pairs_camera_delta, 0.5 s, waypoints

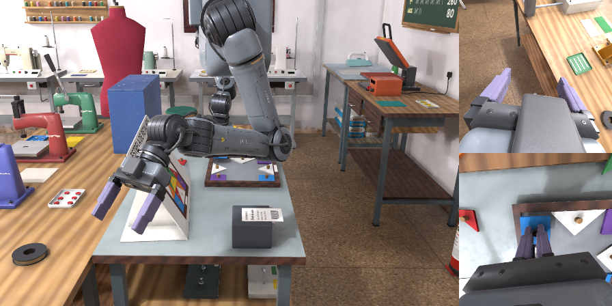R -36 -9 1738, -1 88 48, 99 -4 10, 11. L -212 126 806, -40 83 -39, -85 -18 49, 94. Base. Camera 1489, 0 -94 -34

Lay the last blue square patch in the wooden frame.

R: position x=+2 y=+16 z=+8 grip=-11 | L: position x=+0 y=+0 z=+0 | base forward=+0 left=+0 turn_left=+0.0
